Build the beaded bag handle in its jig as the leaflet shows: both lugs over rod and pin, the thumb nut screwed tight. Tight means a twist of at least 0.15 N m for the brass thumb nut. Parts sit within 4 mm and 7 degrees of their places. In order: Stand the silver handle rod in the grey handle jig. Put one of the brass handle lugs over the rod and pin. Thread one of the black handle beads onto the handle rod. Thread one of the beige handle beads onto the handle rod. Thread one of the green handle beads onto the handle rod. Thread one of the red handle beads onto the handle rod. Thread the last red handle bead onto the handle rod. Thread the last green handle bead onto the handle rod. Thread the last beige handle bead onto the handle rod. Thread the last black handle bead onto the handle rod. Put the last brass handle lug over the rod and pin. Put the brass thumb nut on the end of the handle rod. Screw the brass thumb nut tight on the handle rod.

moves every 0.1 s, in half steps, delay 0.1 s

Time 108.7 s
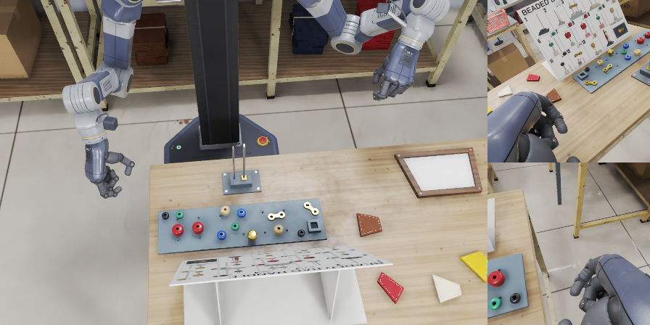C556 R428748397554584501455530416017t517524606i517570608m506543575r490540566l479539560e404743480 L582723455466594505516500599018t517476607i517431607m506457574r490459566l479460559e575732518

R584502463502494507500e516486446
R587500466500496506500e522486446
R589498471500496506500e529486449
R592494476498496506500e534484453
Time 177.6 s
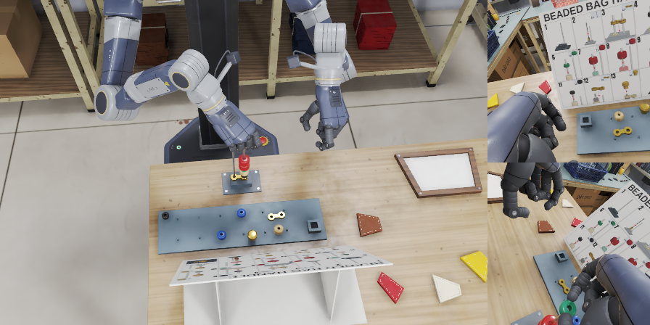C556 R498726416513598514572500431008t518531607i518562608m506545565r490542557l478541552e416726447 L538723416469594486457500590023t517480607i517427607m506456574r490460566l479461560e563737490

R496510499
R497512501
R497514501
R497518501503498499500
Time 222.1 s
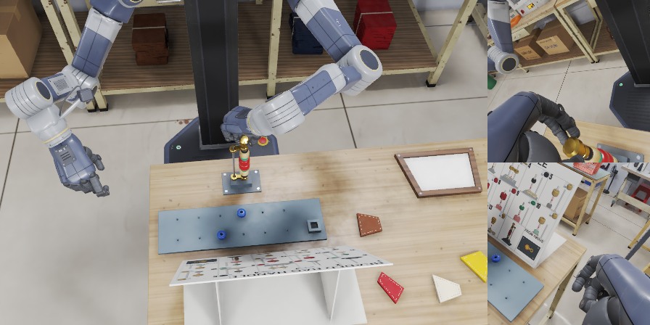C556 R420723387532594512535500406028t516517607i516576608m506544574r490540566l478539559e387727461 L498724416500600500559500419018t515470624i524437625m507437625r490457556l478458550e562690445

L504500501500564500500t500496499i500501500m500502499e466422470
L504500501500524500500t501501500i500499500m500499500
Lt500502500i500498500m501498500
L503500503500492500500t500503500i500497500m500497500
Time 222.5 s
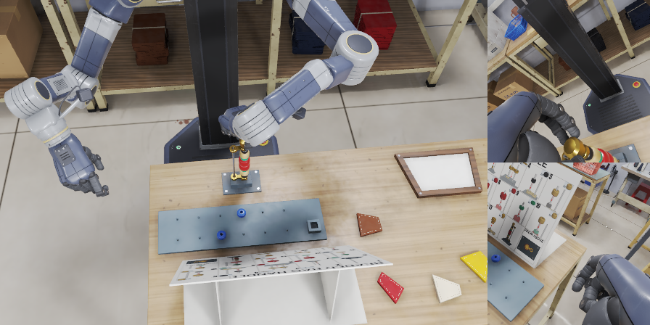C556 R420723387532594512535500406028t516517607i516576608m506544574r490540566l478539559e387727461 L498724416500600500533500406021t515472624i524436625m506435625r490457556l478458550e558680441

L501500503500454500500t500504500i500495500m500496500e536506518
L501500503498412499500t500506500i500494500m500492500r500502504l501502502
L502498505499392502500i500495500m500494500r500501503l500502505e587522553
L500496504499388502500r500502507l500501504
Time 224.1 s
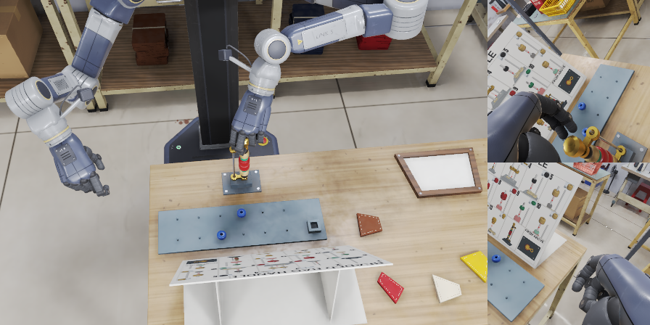C556 R420723387532594512535500406028t516517607i516576608m506544574r490540566l478539559e387727461 L498724416500600501524499597036t515478624i523428625m506428625r490460566l479461560e582665458

L500498500500398500500
L498498499500392500500e399500427
L499502502503388499500e391478438
L500502504503388497500e384440457
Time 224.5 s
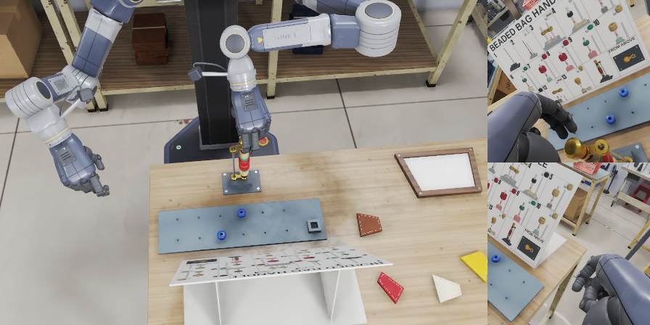C556 R420723387532594512535500406028t516517607i516576608m506544574r490540566l478539559e387727461 L498724416499600500448499585036t515478624i523428625m506428625r490460566l479461560e562662443

L500498504501418498500e416440480
L499496502499462497500
L503498503
L505500504502498501500
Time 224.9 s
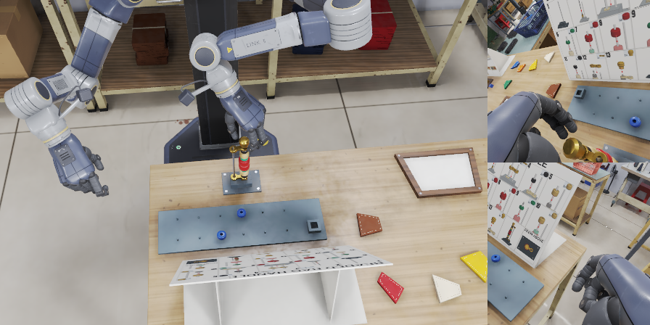C556 R420723387532594512535500406028t516517607i516576608m506544574r490540566l478539559e387727461 L498724416500600499420501560036t515478624i523428625m506428625r490460566l479461560e550655441

Li500499500m500501500
Lt500492500i500508500m500509500
L501498503502500501500t500489500i500510500m500511500
Li500510500m500505500
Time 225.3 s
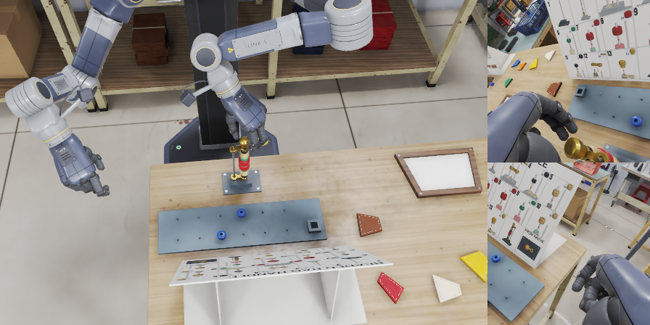C556 R420723387532594512535500406028t516517607i516576608m506544574r490540566l478539559e387727461 L498724416499600500420499560023t515472624i523434625m506435625r490460566l479461560e551655441

Lt500500501i500504500m500504500
L503500503500502500500t501492498i500503499m500505498
Lt502476491i498510496m499512495r500500498l500499498
L501500503500530500500t504462482i497516493m499517491r500500497l501500497
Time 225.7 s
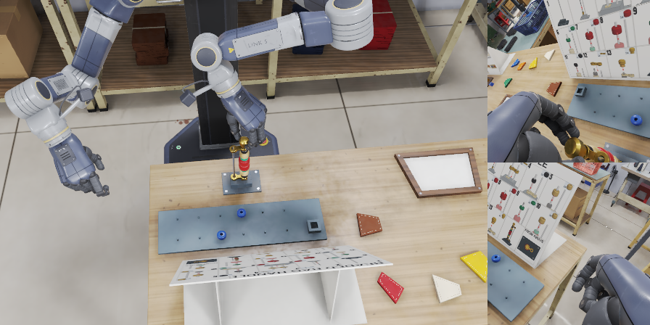C556 R420723387532594512535500406028t516517607i516576608m506544574r490540566l478539559e387727461 L498724416499600501420499560018t515470624i524437625m506438625r490460565l479461559e551655441

L502498501499574502500t504466484i498515494m499516492l501500497e558482528
L503498503499602502500t503468486i498517494m499516493r500500497l501500497
L504498506499610502500t502469486r500500497e600490558
L502498505499606502500t501471487l500500498e599496566
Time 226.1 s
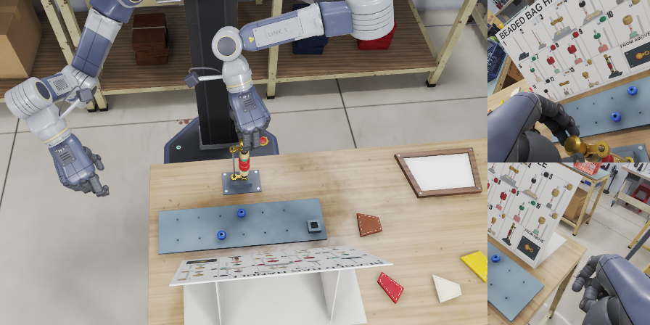C556 R420723387532594512535500406028t516517607i516576608m506544574r490540566l478539559e387727461 L498724416499600502474498597016t517468624i524436625m505439625r490460561l479461555e567652449

L501498503497598501500t501473489i498516495m500513495r500500497l500500498
L501498503499592502500t500476491i498514496m500511496l500500498
L501498503499584502500t500478492i498513496m500510496r500499497l500499498
L501500503499576502500t500480492i497512496m500509496
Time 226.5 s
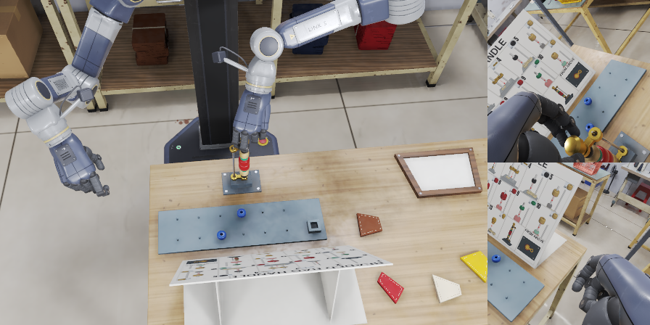C556 R420723387532594512535500406028t516517607i516576608m506544574r490540566l478539559e387727461 L499724416500600501542499591016t516469624i524436625m505439625r490460558l479461553e583655462

L501500503499572502500t499482494i498511497m501508497l500499499
L501498503499570502500t499483494i498510497r499499499l500499499
L502498501501568503500t499482494i498511497
L502500501501570503500r500499499l500499499
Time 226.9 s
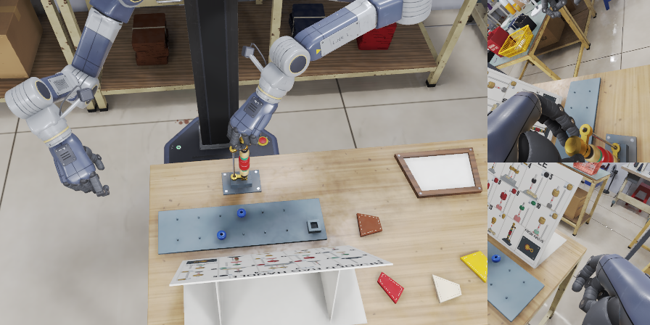C556 R420723387532594512535500406028t516517607i516576608m506544574r490540566l478539559e387727461 L499724416500600501582500558017t516469624i524436625m506439625r490458557l478459552e589663466

L501500503499578502500
Re500500500 L501500503499588502500e478566468
L501500503500596500500
L503500503498604499500e440536437
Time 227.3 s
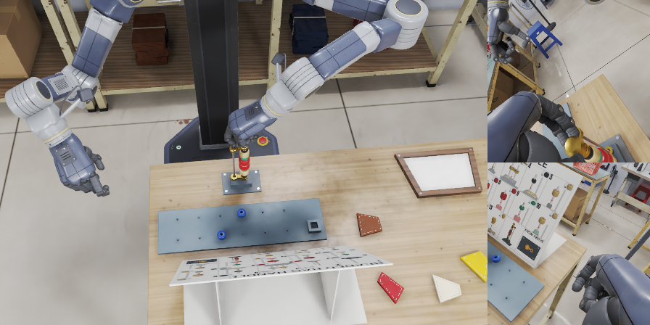C556 R420723387532594512535500406028t516517607i516576608m506544574r490540566l478539559e387727461 L498724416499600501600501498017t516469624i524436625m507438625r490458556l478459551e585677460

L503500503498610499500t499484495i499510497m499508497r499499499e429516433
L503500503500612500500t499486496i499509497m500507497
L506500502500612500500t500484495i498510497m500509497e407492434
L506500502498610499500t500487496i498508497m500507497e406476442
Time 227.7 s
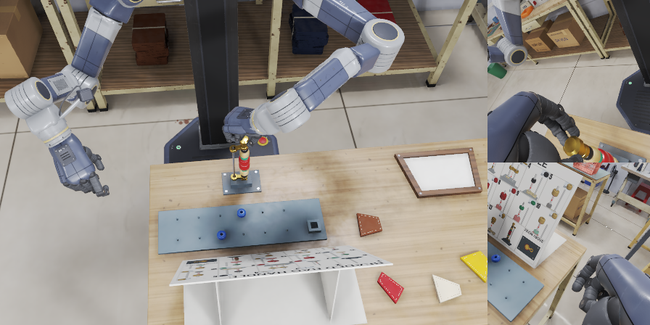C556 R420723387532594512535500406028t516517607i516576608m506544574r490540566l478539559e387727461 L498724416499600501566501425017t514469624i524436625m506437626r490457556l478459551e568679446

L506500502498586499500t502486496m500508497
L505500504501542498500t503484495i499509497m500509496e458506480
Le483524494
Lt502488497i499506499m500506498
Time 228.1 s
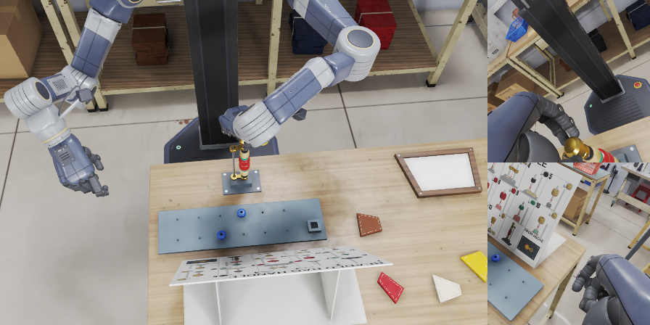C556 R420723387532594512535500406028t516517607i516576608m506544574r490540566l478539559e387727461 L498724416499600501532501405017t514469624i524437625m506438625r490457556l478459551e558679441

L506500502498500499500t500497500i499501500m500501500e499514502
L505500504t500501500i500499500m500499500
L505500504t500502500i500497500m500498500
L505500504500486500500t500503500i500496500m500497500
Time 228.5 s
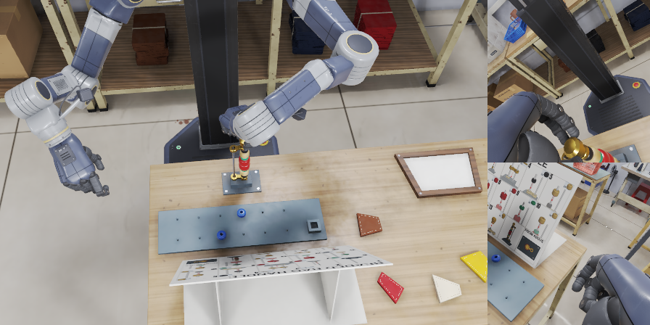C556 R420723387532594512535500406028t516517607i516576608m506544574r490540566l478539559e387727461 L498724416499600501532501405021t513472624i524435625m506435626r490457556l478459551e558680441

L503500503500444500500t501505500i500494500m500494500r500500501l500500501
L501500503500406500500t501507500i500495500m500491499r500501504l500500503e576520543
L501498503500392500500t502505500i500496500m500494499r501503505l500501503
L500496504500388500500m500498500r500502506l501502505e585514563
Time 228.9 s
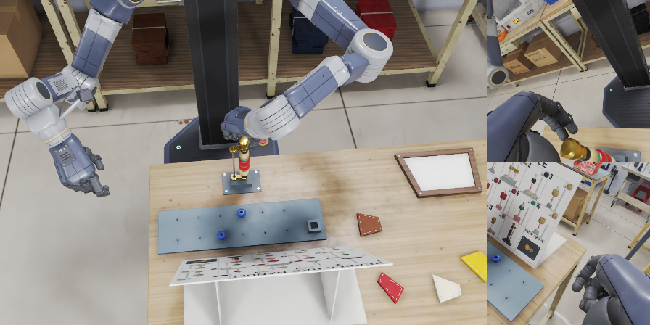C556 R420723387532594512535500406028t516517607i516576608m506544574r490540566l478539559e387727461 L499725416500600500578500438035t514478624i524429625m506427625r490459559l478459553e571684449

L499496504500388500500r500501503l501501503
L499498502499390502500r500500502e569496566
L499498502499398502500r500500502l500500502
L499496502499404502500e543468546
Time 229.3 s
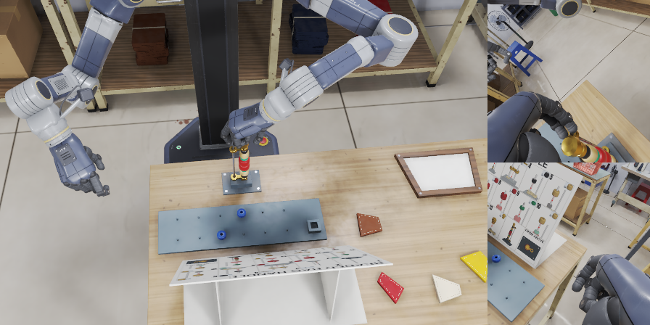C556 R420723387532594512535500406028t516517607i516576608m506544574r490540566l478539559e387727461 L499724416501600501599499513036t515479624i524428625m506428626r490460563l478460557e586683462

L497496501499414502500r500500502
L499498504499422502500r500500502l500500501e516446514
L499500504499424502500e503432503
L499500504500426500500l501500501
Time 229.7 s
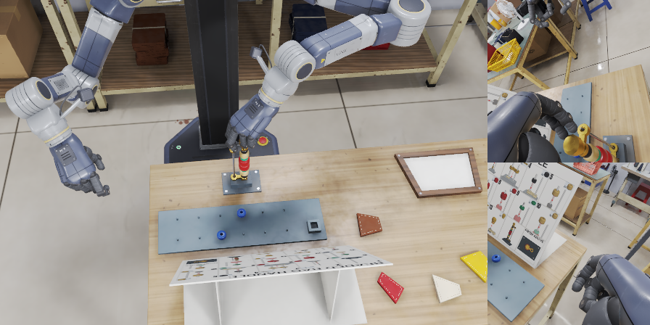C556 R420723387532594512535500406028t516517607i516576608m506544574r490540566l478539559e387727461 L499724416500600500573500568036t515479624i524428625m506428626r490460565l478460558e590671466

L499498504502426501500
L499498502502422501500
L500498500500412500500l500501501
L500500500500404500500e426482430
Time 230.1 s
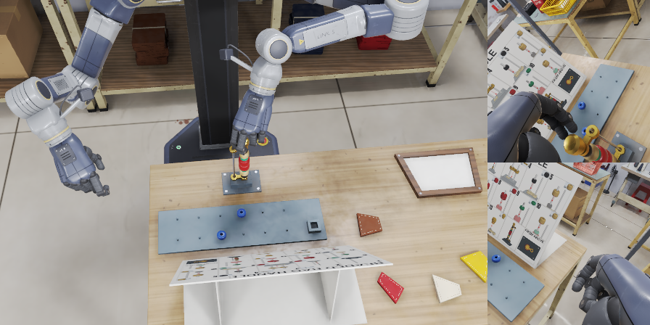C556 R420723387532594512535500406028t516517607i516576608m506544574r490540566l478539559e387727461 L499724416499600501523499597036t515479624i524428625m506428626r490460566l479461559e583666458

L500500500501396498500
L500500500501392498500e395496425
L499500502503390499500e391486438
L499500502503390497500e391452456
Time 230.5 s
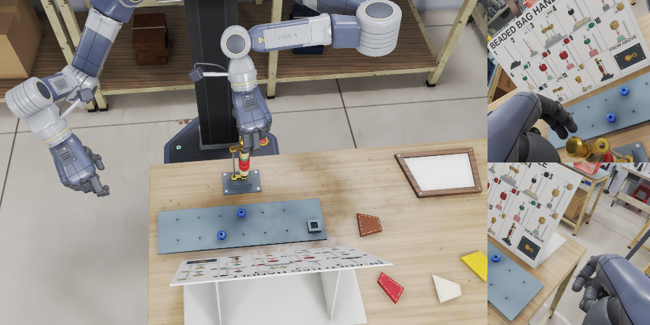C556 R420723387532594512535500406028t516517607i516576608m506544574r490540566l478539559e387727461 L499724416498600500447499585036t515479624i524428625m506428626r490460566l479461560e562663444

L500498504501420496500e419450477
hold
L502498505502492501500
L503500503
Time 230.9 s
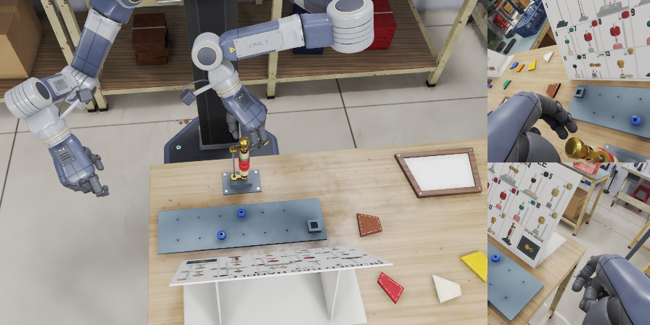C556 R420723387532594512535500406028t516517607i516576608m506544574r490540566l478539559e387727461 L498724416499600500421499561036t515479624i524428625m506428626r490460566l479461560e552656441

L502500501500500500500t500498500i500501500m500502500
Lt500490500i500510500m500511500e494492500
L497500501501500498500t501493499i500503500m500504499l500500499
L497500501t500499500i500501500m500502499l501500500e491484501
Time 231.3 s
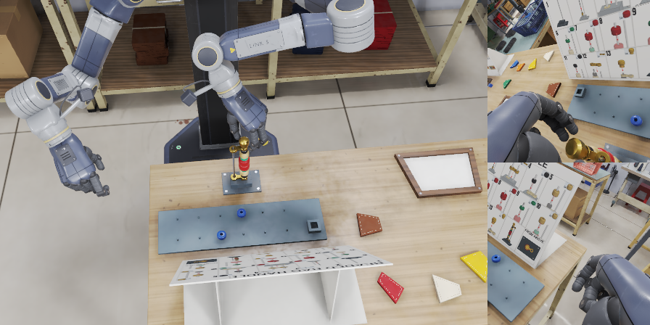C556 R420723387532594512535500406028t516517607i516576608m506544574r490540566l478539559e387727461 L498724416500600500421499561023t515472624i524434625m506435626r490460566l478461560e551655441

Lt500502500i500505500m500504500e490480503
Lt501485496i499510498m500509498r500500499l500499499
L501500503500504500500t500500501i500502500m500501500
L501500503500534500500t500497499i500502499m500502499r500500501l500499500
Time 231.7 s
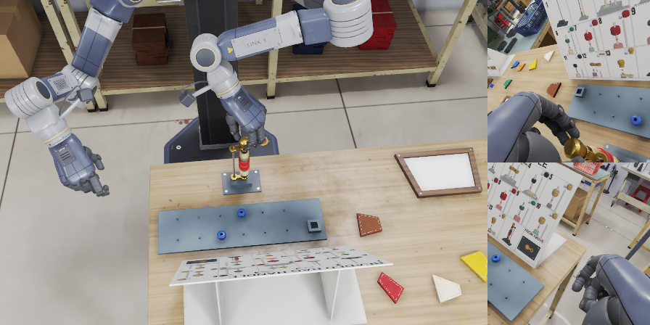C556 R420723387532594512535500406028t516517607i516576608m506544574r490540566l478539559e387727462 L498724416500600501421500562019t515471624i524437625m506437625r490460565l479461559e550653441

L501500503500576500500t502481494i499511497m499510496r500499499l500500499
L503498503499602502500t504466485i497518493m499518492r500500497l500500497
L502498505499608502500t504463482i497520492m499518491l501500497e601494556
L502498505499604502500t503464484r500500497
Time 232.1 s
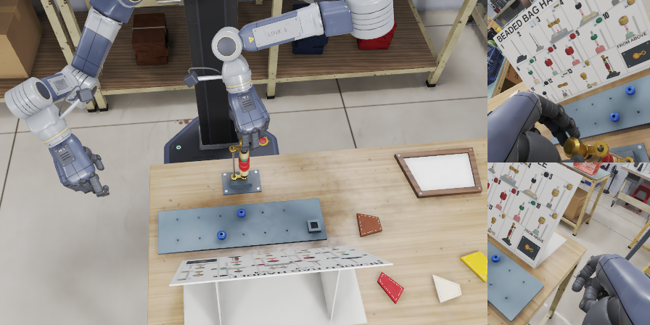C556 R420723387532594512535500406028t516517607i516576608m506544574r490540566l478539559e387727461 L498725416500600501477499597016t516469624i524438625m505439624r490460563l479460556e567651449

L500496504499598502500t502467485i497518493m500516493r500500497l501499498
L501498503499590502500t502470487i496517494m500515493l500500498
L501498503499580502500t501473489i497515495m500513494r500500497l500500498
L501498503501574503500t500477492i498513496m500511496r500499497l500500498
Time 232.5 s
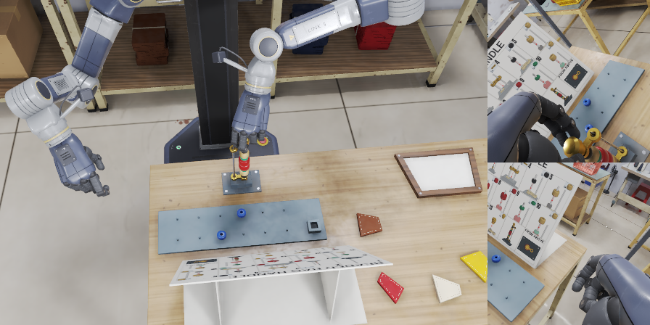C556 R420723387532594512535500406028t516517607i516576608m506544574r490540566l478539559e387727461 L498725416501600501543499590016t516469624i524438625m505439625r490460560l479460554e583655462

L502498501501570503500t500480493i498511496m501510496l500499498
L500498500499568502500t499482494m501509496r500499498l500499498
L500498500499568502500t499484495i498509497m500508497r500499498
L500498500501570503500t499485495l500499499e505598491
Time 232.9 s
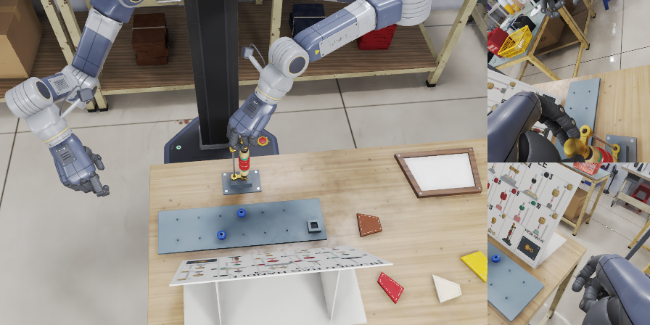C556 R420723387532594512535500406028t516517607i516576608m506544574r490540566l478539559e387727461 L498724416500600500582500557017t516470624i524439625m506439625r490459557l478459552e588663466

L501498503502580501500t499484495r499499499e492606480
L501500503500590500500t500482494i498510497r499498499
L501500503500600500500t500480493i497511496m500510496
L501500503500606500500t500479493e439522439
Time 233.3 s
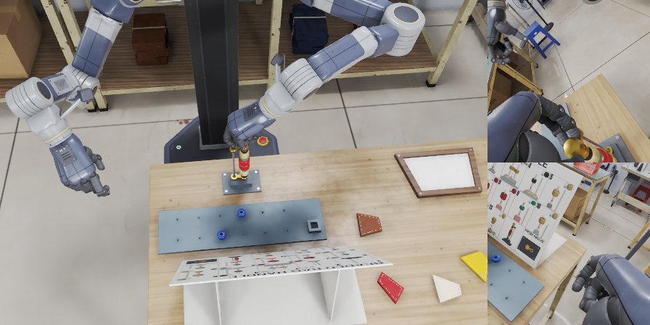C556 R420723387532594512535500406028t516517607i516576608m506544574r490540566l478539559e387727461 L498724416500600501600500495017t516470624i524438625m506438625r490457556l478458551e583681459

L501500503500610500500
L502500501498610499500t501478492i498512496m500511495e416492433
L501498503500588500500
L501498503500558500500
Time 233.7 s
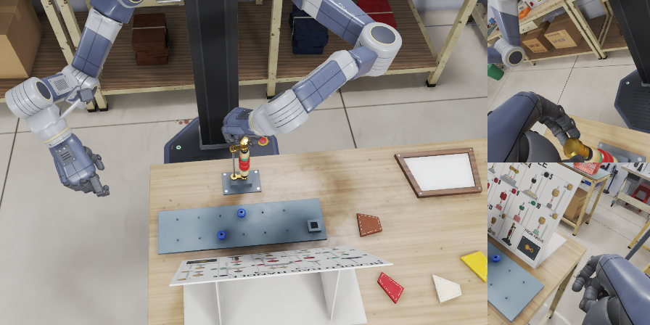C556 R420723386532594512535500406028t516517607i516576608m506544574r490540566l478539559e387727461 L498725416500600501569501428017t515470624i524439625m507438625r490457556l478458551e568680446

L503498503500542500500
L503498503498538499500
L503498503498536499500t501479493i498511496m499510496e466488481
L501498503501534498500t501481494i498510497m499509496e468480484
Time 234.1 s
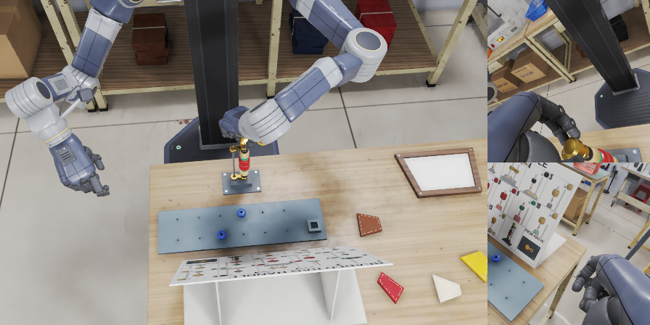C556 R420723387532594512535500406028t516517607i516576608m506544574r490540566l478539559e387727461 L498724416500600500545501411017t515470624i524439625m506438625r490457556l478458551e561679442

L501498503501524498500t500491498i499504499m500504499e478476490
L503500503500512500500t500501500i500499500m501500500
Re499498497 Lt500502500i500498500m501498500e498484499
Lt500502500i500497500m500497500
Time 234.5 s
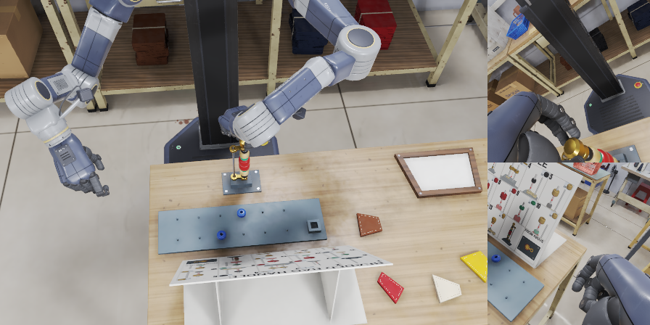C556 R420723387532594512535500406028t516517607i516576608m506544574r490540566l478539559e387726462 L498724416500600501534501406020t515472624i524437625m507437626r490457556l478458551e558675441

L502500501498466499500t500503500i500496500m500496500e527492512
L501500503498422499500t500507500i500492500m500491500r500501502l500501501
L503498503500396500500t500506500m500493500r500502506l501502505
L503498503499388502500t500503500i499495500r500501504l500501503
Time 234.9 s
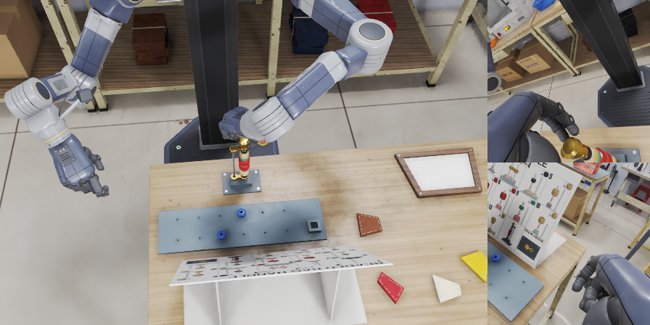C556 R420723387532594512535500406028t516517607i516576608m506544574r490540566l478539559e387726462 L498725416501600500573499432034t515478624i524430625m507429625r490458558l478459553e570676447

L501498503499388502500r501503504l501501506e586500568
L499498504499388502500r500502504
L499498504500394500500l501501504e557460559
L499496504499404502500r500500502
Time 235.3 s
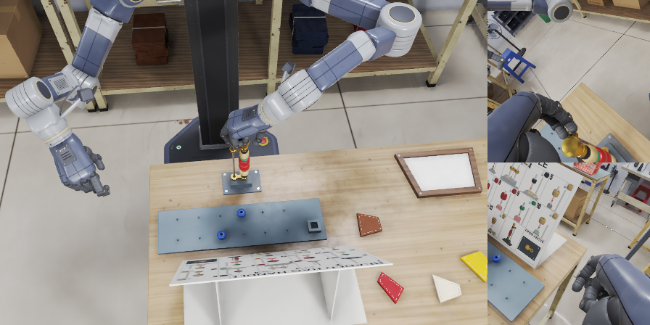C556 R420723387532594512535500406028t516517607i516576608m506544574r490540566l478539559e387727461 L498725416501600501600499507036t515478624i523428625m506428625r490461564l479461559e585672461

L499496502499412502500r500500502
L497498501499424502500
L497500503500432500500r500499501e495442507
L499500504500434500500r500499501e493482495
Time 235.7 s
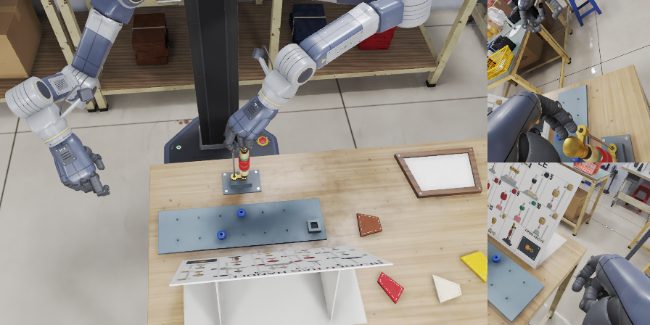C556 R420723387532594512535500406028t516517607i516576608m506544574r490540566l478539559e387727461 L498725416501600501579499561036t515478624i523428625m506428625r490461565l479461559e587658466

L499498504500430500500e492520482
L499498502500424500500
L500498500498424499500
L498498499498438499500
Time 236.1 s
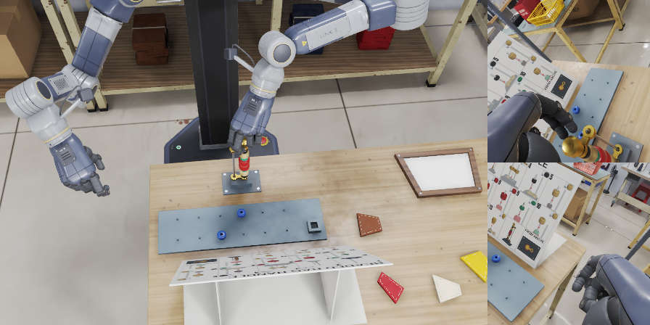C556 R420723387532594512535500406028t516517607i516576608m506544574r490540566l478539559e387726462 L498725416500600501537499593036t515478624i523428625m506428625r490460566l479461559e583659460

L498498499498456499500
L502498501498464499500
L503500503500466500500
L501500503500466500500
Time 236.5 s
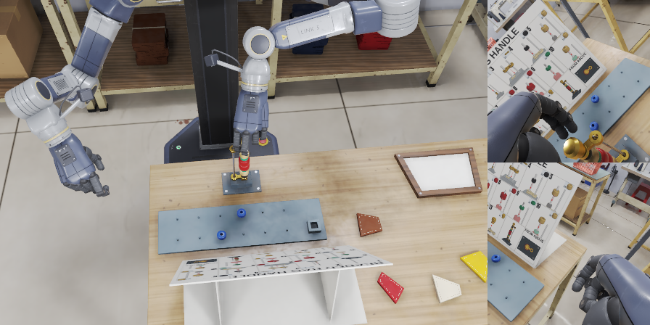C556 R420723387532594512535500406028t516517607i516576608m506544574r490540566l478539559e387726462 L498724416500600500507500600036t515478624i523428625m506428625r490460566l479461559e577659455

L499500502501468498500
L499500502501468498500e468494476
L501500503500464500500
L501498503500464500500
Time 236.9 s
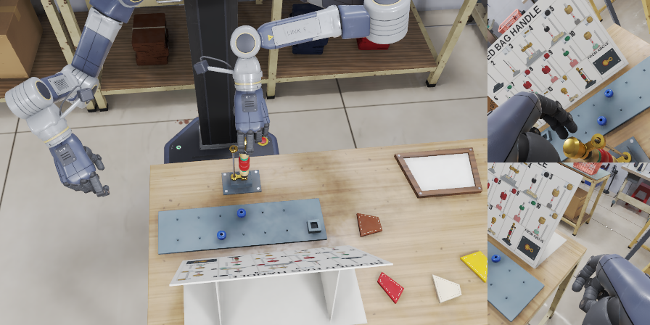C556 R420723387532594512535500406028t516517607i516576608m506544574r490540566l478539559e387727462 L498725416500600500482500598036t515478624i523428625m506428625r490460566l479461559e570659449

L499498502500464500500
L499500502500464500500e465498479
L501500503501464498500
L502498501501450498500e449494477
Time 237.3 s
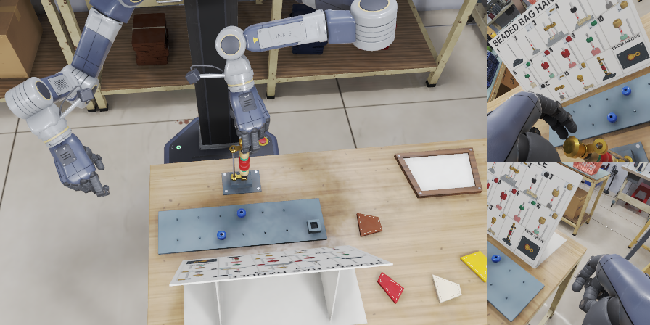C556 R420723387532594512535500406028t516517607i516576608m506544574r490540566l478539559e387727461 L498725416500600500456500590036t515478624i523428625m506428625r490460566l479461559e563659445

L501500503500420500500e424468474
L501498503500420500500e424462481
L499496502501456498500
L501498503500488500500
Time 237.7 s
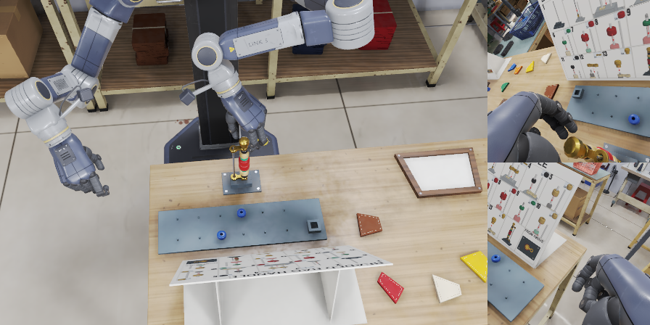C556 R419723387532594512535500406028t516517607i516576608m506544574r490540566l478539559e387726462 L498724416500600501419500559036t515478624i523428625m506428625r490460566l479461559e550654441

hold
L504500501500500500500
hold
hold
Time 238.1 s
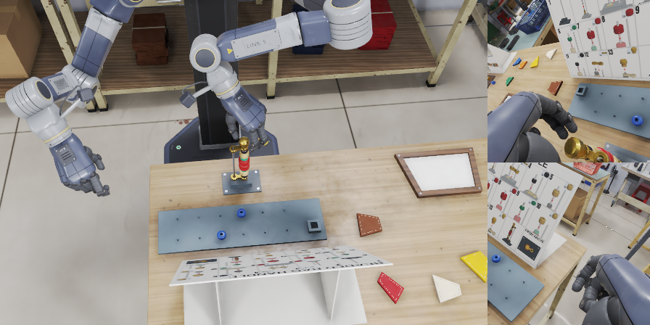C556 R420723387532594512535500406028t516517607i516576608m506544574r490540566l478539559e387726462 L498725416500600501419500559036t515478624i523428625m506428625r490460566l479461559e550654440

hold
L501498503t500497500i500503500m500504500
L501498503497500501500t500489500i500511500m500511500
Lt501490498i500505499m500505498r500500499
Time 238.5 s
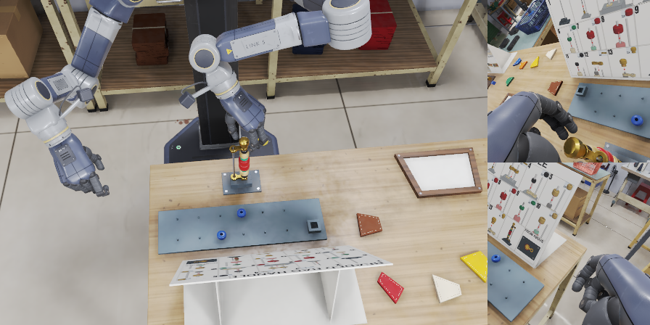C556 R420723387532594512535500406028t516517607i516576608m506544574r490540566l478539559e387726462 L498724416500600500419500559028t515475624i524432626m507432626r490460566l479461559e550654440

Lt500499500i500502500m500503500r499500500
L501498503500502500500t500499500i500502500m500502500
L501498503500510500500t501483495i499511498m499511497r500500499l500500499
L501498503500546500500t504466486i498519494m499517492r501500497l500500497e531486515
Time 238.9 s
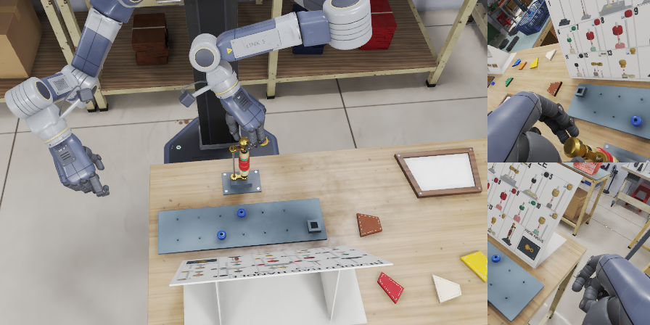C556 R420723387532594512535500406028t516517607i516576608m506544574r490540566l478539559e387726462 L498724416500600500421500561019t515470624i524437625m506437625r490460566l479461559e551654441

L504500501500586500500t505460480i497520492m499520490l501500497
L503498503500606500500t504463482m499518491r500500497e593482547
L502498505499610502500t504464483m499519491r500500497l501499498
L502498505499604502500t503467485i497518493m499518492l500500498e599502566
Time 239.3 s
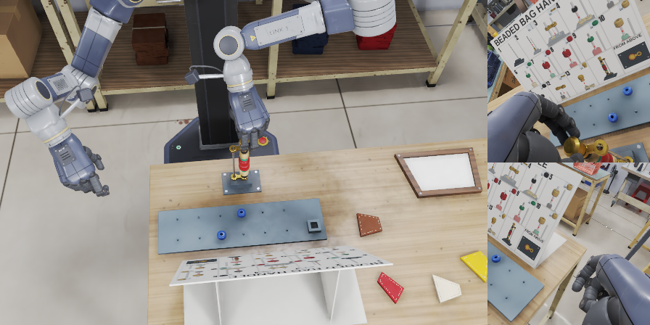C556 R420723387532594512535500406028t516517607i516576608m506544574r490540566l478539559e387726461 L498725416500600500481500598016t516468623i524438625m506438625r490460562l479461556e568651450

L500498504500596500500t503470487i497517494m500516493r500500497l500500498e594532562
L501498503500588500500t502473489i497514495m499514494r500500497l500500498
L502500501499580502500t501476491i498513496m499512495l500499498
L502500501499574502500t501479492i498512496m499511495r500499498l500499498
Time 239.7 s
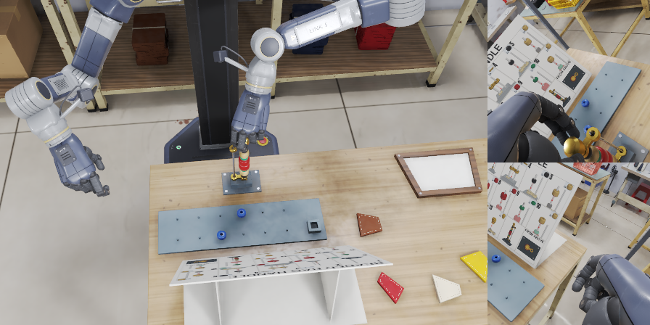C556 R420723387532594512535500406028t516517607i516576608m506544574r490540566l478539559e387727461 L498724416501600500546499589016t516469624i524437625m506437625r491460559l479460553e584656462

L501498503499570502500t501481493i498511496m500510496l500499498
L502498501499568502500t500482494r499499499
L502498501499568502500t500481494r499499499l500499499e511544504
L502498501500572500500t501478492m500511495e503550492
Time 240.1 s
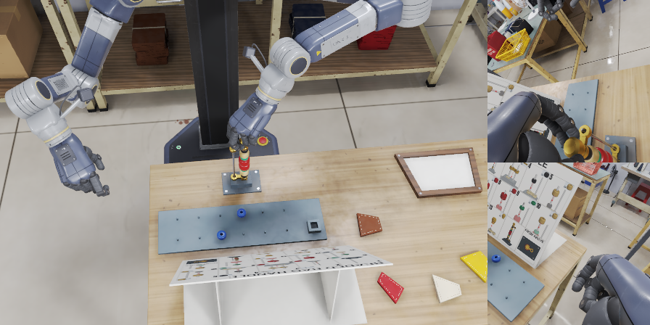C556 R420723387532594512535500406028t516517607i516576608m506544574r490540566l478539559e387726462 L498724416500600500584500555017t516470624i523438625m506438625r490459557l478459551e589663466

L502498501500582500500t501477491i499512496r500499499
L501498503500588500500t501476491m500512495r500498499e475564463
L501500503500596500500t501475491i498513496m499513495
L501500503498606499500e438532437
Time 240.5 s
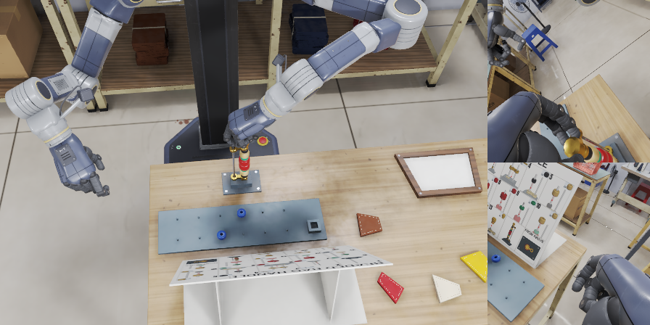C556 R420723387532594512535500406028t516517607i516576608m506544574r490540566l478539559e387727461 L498724416500600500600500493017t516469624i524438625m506437625r490457556l478458551e584676459

L501500503498610499500
L501500503500612500500t501477492i498512496m500512495e414500432
L499500502500612500500t500479492m501511495
L499500502499608497500t500482494i498510497m500509496e402484443
